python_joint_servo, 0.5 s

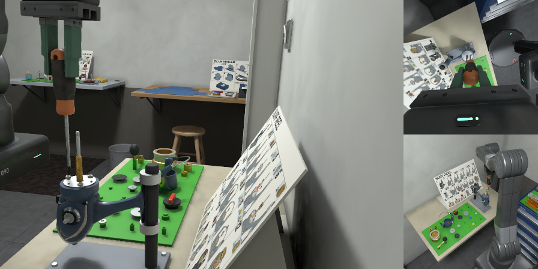R joints 26 26 79 -2 75 80, 457 -278 333, -2 -3 -100, -96 26 1, 31. Torso joints 471. Base. Camera 747 -768 373, -13 96 -25, 99 15 5
arm.servo_j([0.457, 0.450, 1.378, -0.040, 1.315, 1.391])
arm.gripper.move(0.031)
torso.move(0.471)
base.move(0.000, 0.000, 0.000)

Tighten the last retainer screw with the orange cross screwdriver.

arm.servo_j([0.465, 0.436, 1.392, -0.016, 1.279, 0.195])
arm.gripper.move(0.001)
